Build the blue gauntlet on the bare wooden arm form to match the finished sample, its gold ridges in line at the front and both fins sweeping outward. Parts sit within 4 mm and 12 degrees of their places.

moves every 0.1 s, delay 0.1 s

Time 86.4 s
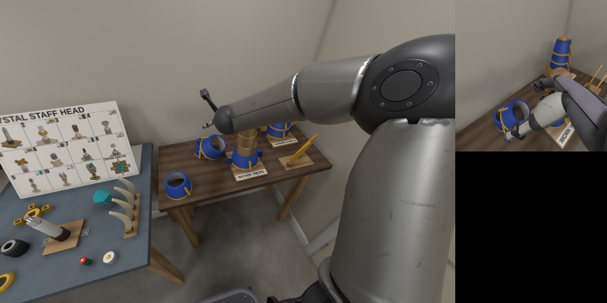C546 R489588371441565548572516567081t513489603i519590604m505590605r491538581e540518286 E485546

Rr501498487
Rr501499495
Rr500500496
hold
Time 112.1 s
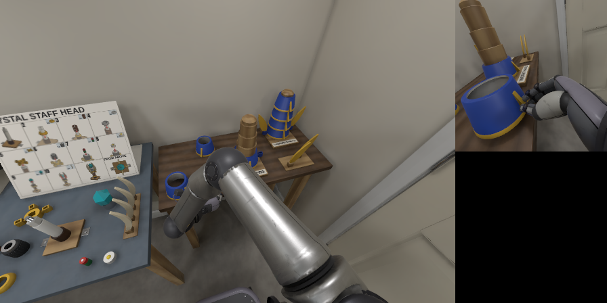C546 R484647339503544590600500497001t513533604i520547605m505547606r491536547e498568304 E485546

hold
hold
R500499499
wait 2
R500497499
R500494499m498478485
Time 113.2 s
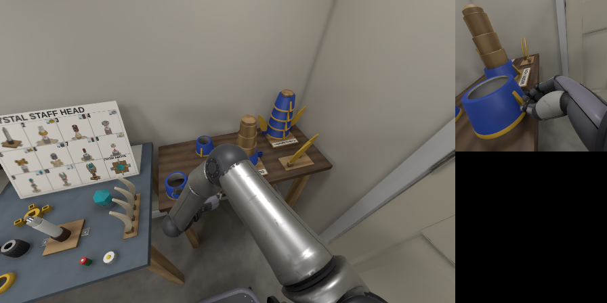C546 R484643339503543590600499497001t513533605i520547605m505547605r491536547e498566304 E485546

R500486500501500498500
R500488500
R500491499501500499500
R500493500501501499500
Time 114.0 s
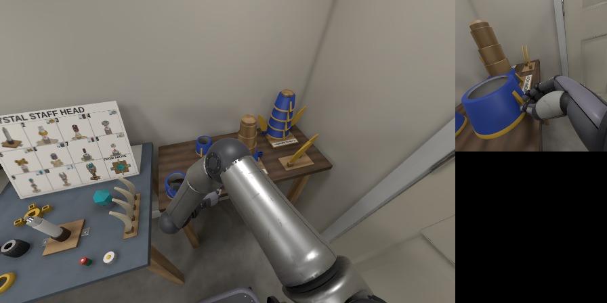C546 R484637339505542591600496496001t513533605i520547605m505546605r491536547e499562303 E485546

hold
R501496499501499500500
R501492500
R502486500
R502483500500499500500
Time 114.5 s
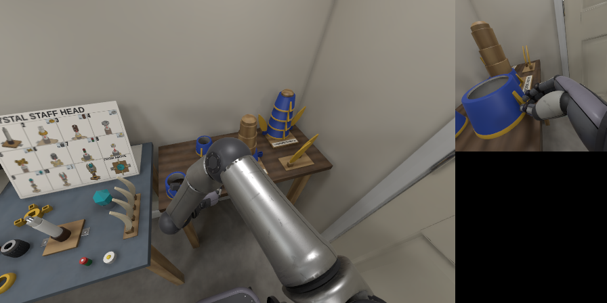C546 R484636339505541591600496497001t513533605i520547605m505546605r491536547e499560303 E485546

R503479500500498500500
R503478501
R503476501501498500500
R503476502
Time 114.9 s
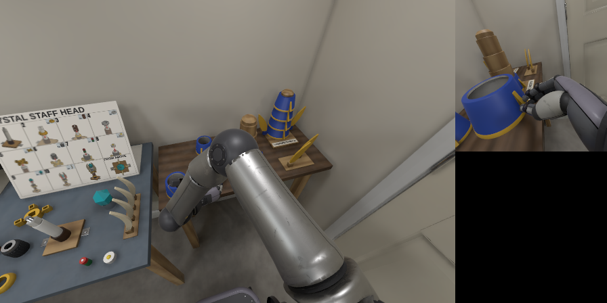C546 R485629340503541591600496499001t513533605i520547605m505546605r491536547e502554303 E485546

R503476502501498499500
R504476502
R504477502501498500500
R504477502501498500500
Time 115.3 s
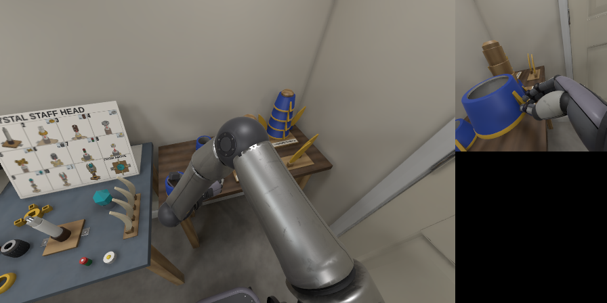C546 R486621340501541591600496501001t513533605i520547605m505546605r491536547e505548302 E485546

R505477502501498500500m498477484
R505476502500498500500
R505476502500498500500
R505477502500497500500
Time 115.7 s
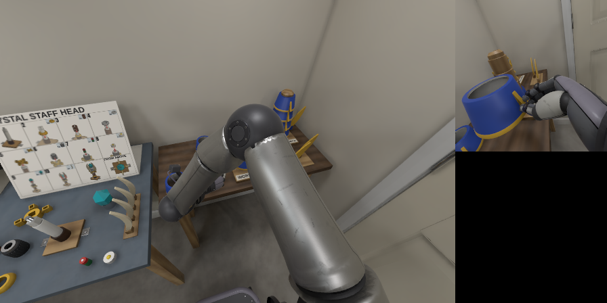C546 R488613341499540592600496503001t513533605i520547605m505546605r491536547e510540300 E485546

R506477502
R507477503500497500500
R507477503
R507477504501497500500
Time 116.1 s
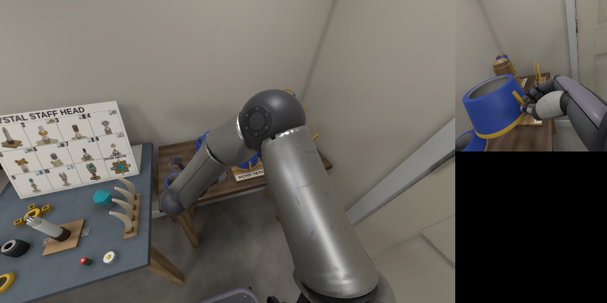C546 R490605342496540591600496507001t513533605i520547605m505546605r491536547e516534298 E485546

R507477504
R508478504500497500500
R509478505500497500500
R510478505
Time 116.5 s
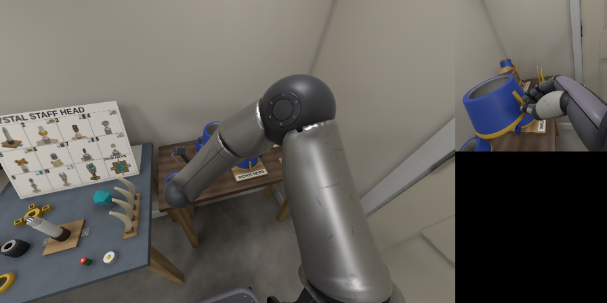C546 R493597344493540591599496510001t513533605i520547605m505546605r491536547e522528295 E485546

R510478505500498500500
R509479505500498499500
R510480506501497499500t505539475
R511481507501497500500
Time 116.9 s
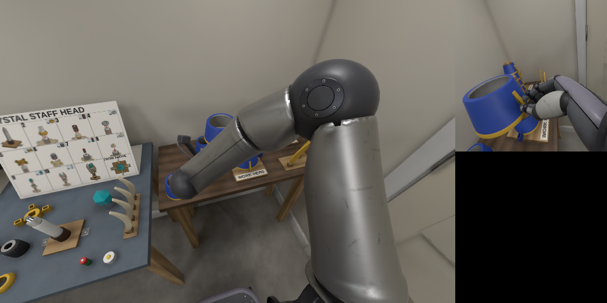C546 R496590346490541591599496513001t513533605i520547605m505546605r491536547e529524292 E485546

R512482508500497500500
R514483509500497500500
R516487510500497500500
R517491511501497500500
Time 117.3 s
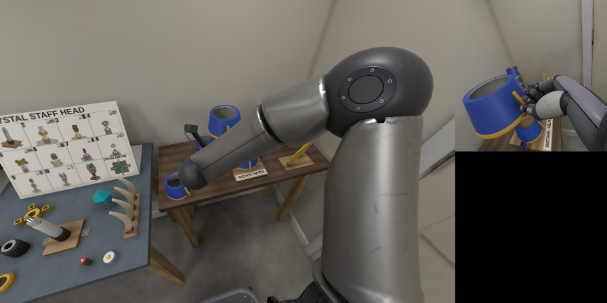C546 R501584349487540591599496517001t513533605i520547605m505546605r491536547e537521289 E485546

R518494512500497500500
R518495513
R518496513500498500500
R518496513501498500500
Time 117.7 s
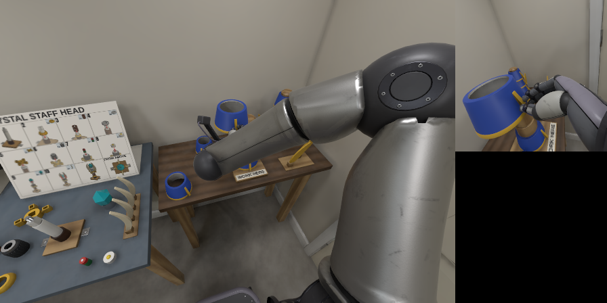C546 R507582354484540590598496520001t513533605i520547605m505546605r491536547e544521288 E485546

R519497513501498500500
R519498513500498500500
R518498513500498500500
R518498513500498500500
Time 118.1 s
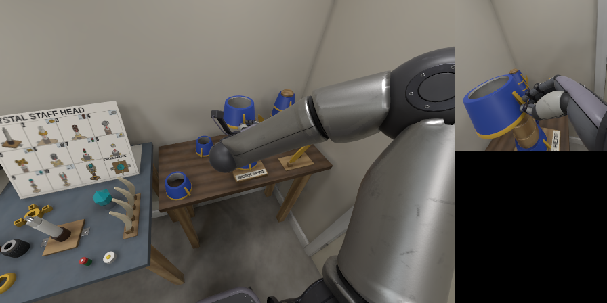C546 R514581359481540590597496522001t513533605i520547605m505546605r491536547e550521287 E485546

R517498513
R516498512500499500500
R514499510500499500500
R512499509
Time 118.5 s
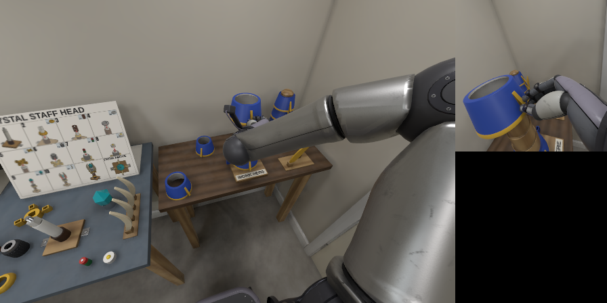C546 R520581363480540589597496524001t513533605i520547605m505546605r491536547e555522286 E485546

R509499506501499500500
R506499505
R503499502500499500500
hold
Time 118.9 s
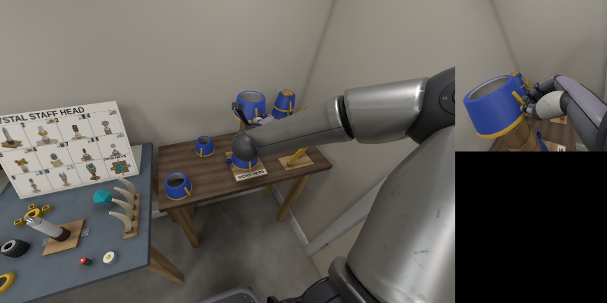C546 R523581366479540589597496525001t513533605i520547605m505546605r491536547e557523286 E485546

hold
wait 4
R498499499
hold
hold
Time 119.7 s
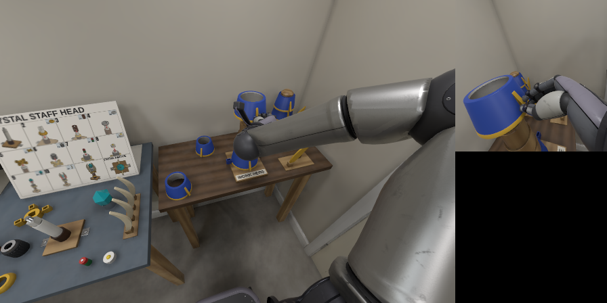C546 R523581366478540589597496525001t513533605i520547605m505546605r491536547e558523285 E485546

hold
R499503499501500500500
R499506499t504539476i495479489m498477484
R499512499502499500500
R500515499502498500500
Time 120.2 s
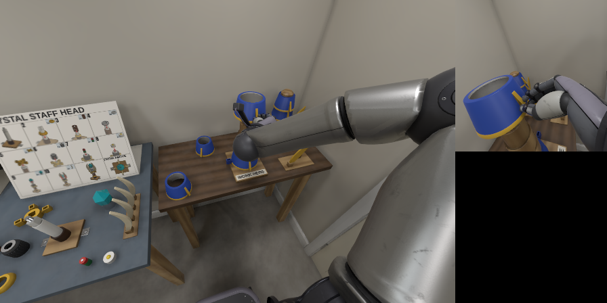C546 R523582366478540589597496525001t513532605i520547605m505546605r491536547e557524287 E485546

R500518499503498500500
R500520499503498500500
R499521499503498500500t505540474i495481489
R499522499503499499500
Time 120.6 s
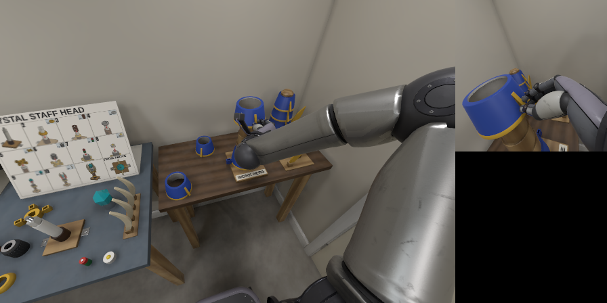C546 R524589366476537590596495528001t512532605i520545605m505546605r491536547e556527291 E485546

R499522499502499499500
R499522499
R499521499
R499521499
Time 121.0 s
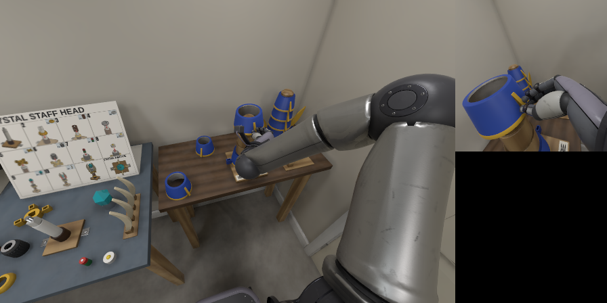C546 R524597366475535590596494528001t512532605i520545605m505546605r491536547e553531296 E485546

R499521499
R500522500501500500500
R500522499
R499522499501499500500
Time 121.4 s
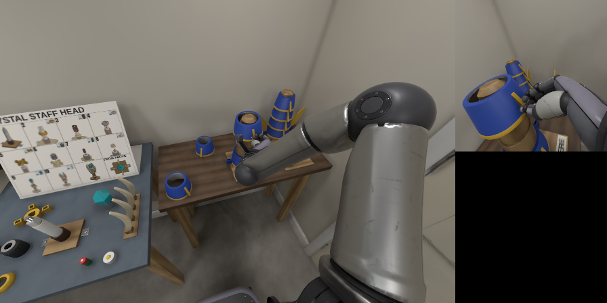C546 R524605366475535590596494528001t512532605i520545605m505546605r491536547e551536300 E485546

R499521499
R499520499
R499518499
R499515499
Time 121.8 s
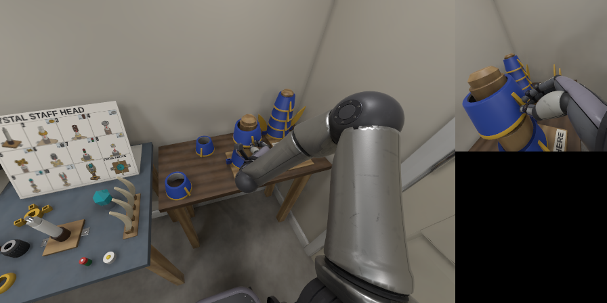C546 R524611366475534590595493529001t512532605i520545605m505546605r491536547e549539303 E485546

R499510499
R499507499501500500500
R499504499
hold
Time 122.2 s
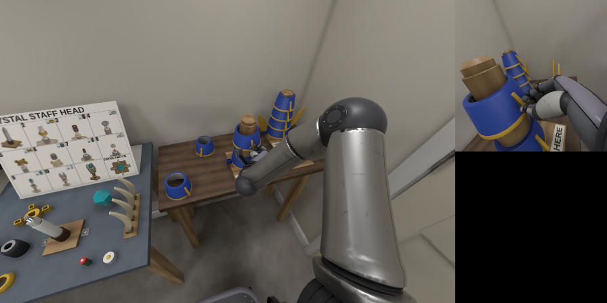C546 R524616366475534591595493529001t512532605i520545605m505546605r491536547e548543306 E485546

hold
hold
R499499499500500501500
R500499499499500501500t507540474i496482490
R500499499499500502500
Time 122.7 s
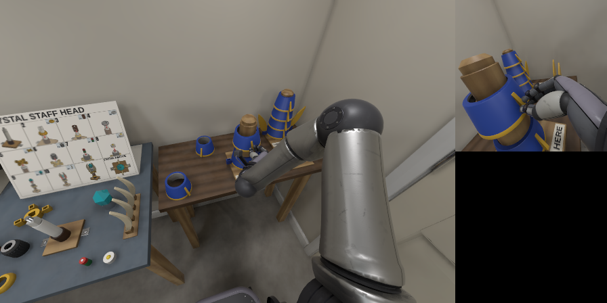C546 R524617366474534591595494529001t512532605i520546605m505546605r491536547e548543306 E485546

R500499499498500502500
R500500499498500503500
R500500499498500503500
R500500498498500504500
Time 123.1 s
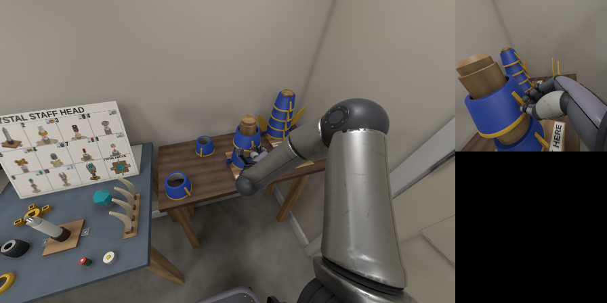C546 R524617366473535590596498529001t513532605i519546605m505545605r491536547e549543305 E485546

R499500499498500503500
R499500499
R499500499499500502500
R500501499
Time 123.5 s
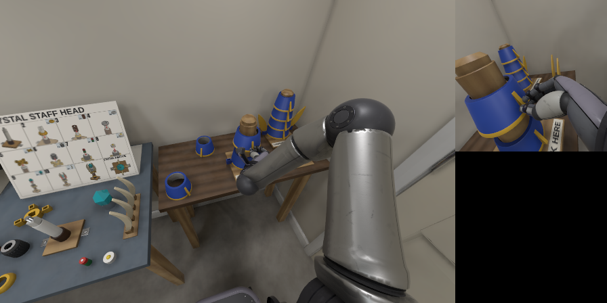C546 R524617366472536589596501529001t513532605i519546605m505545605r491536547e551543305 E485546

R500501499
hold
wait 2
R498500499501500499500
R496501499
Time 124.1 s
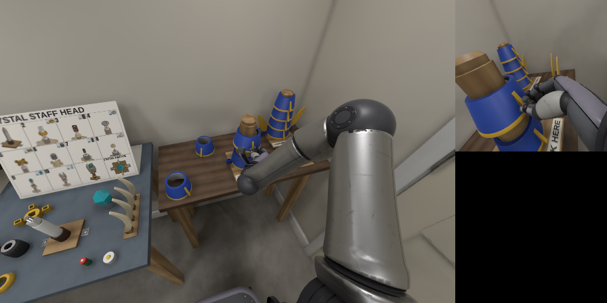C546 R524618366472536589596502529001t513532605i519546605m505545605r491536547e551543305 E485546

R495501499502500499500
R495502499502500499500
hold
hold
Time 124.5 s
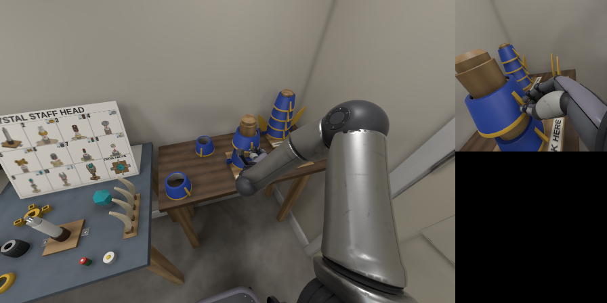C546 R523619366472535590596501529001t513532605i519546605m505545605r491536547e549544306 E485546

hold
hold
R499501499
R499502499
R499503499t505540475
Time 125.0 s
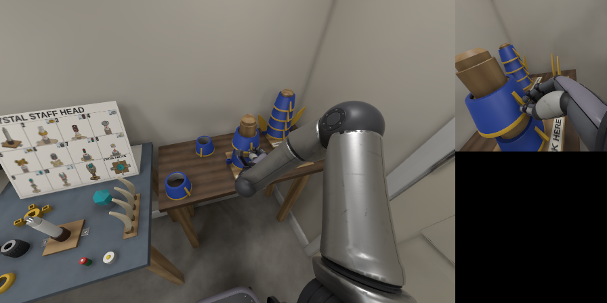C546 R523619366472535590596500529001t513532605i519546605m505545605r491536547e549545306 E485546

R499503499
R499504499
R499504499
R499504499
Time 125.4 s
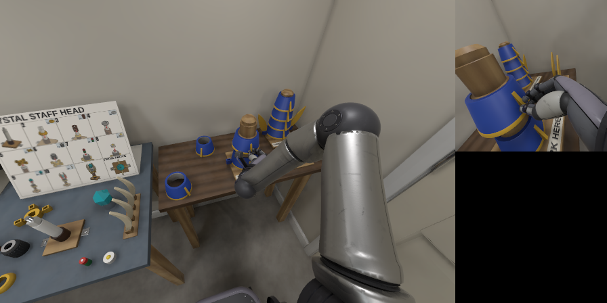C546 R523621366472535590596500529001t513532605i519546605m505545605r491536547e548546307 E485546

R499503499
R500502499
R500502499
hold
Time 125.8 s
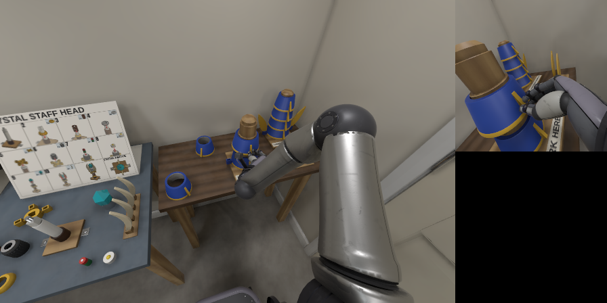C546 R523622366472535590596500529001t513532605i519546605m505545605r491536547e548547307 E485546

hold
hold
R499500499
R499502499501500499500
R499504499
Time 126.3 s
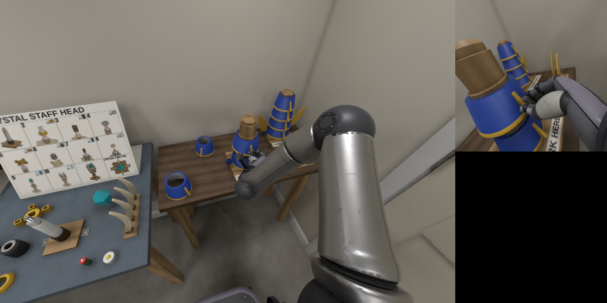C546 R523623366472535590596500529001t513532605i519546605m505545605r491536547e548547308 E485546

R500506499
R500507499500499499500
R500508499500499498500
R500508500
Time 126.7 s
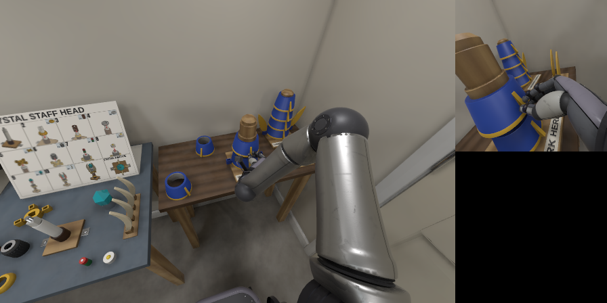C546 R523626366472535590595499530001t513532605i519546605m505545605r491536547e547549309 E485546

R500508500501500498500
R500509499
R500508499
R500508499
